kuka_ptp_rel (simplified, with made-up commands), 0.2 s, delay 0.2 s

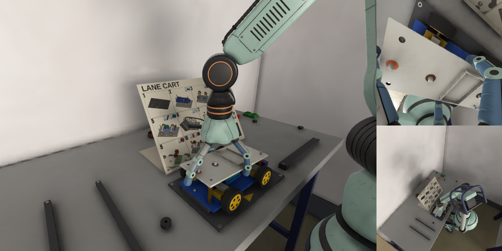R joints -33 -3 132 -13 44 131, 254 151 72, -1 -7 -100, 1 -100 7, 142, tips 0 -110 128, 57 33 146, -62 33 145. Torso joints 165. Base. Camera -20 488 360, 71 -60 -37, -64 -77 0

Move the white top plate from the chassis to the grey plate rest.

SET_thumb({thumb_x 0.0, thumb_y -3.3, thumb_z -3.5})
SET_index({index_x 17.6, index_y 8.6, index_z -1.1})
SET_middle({middle_x -14.9, middle_y 10.6, middle_z -3.4})
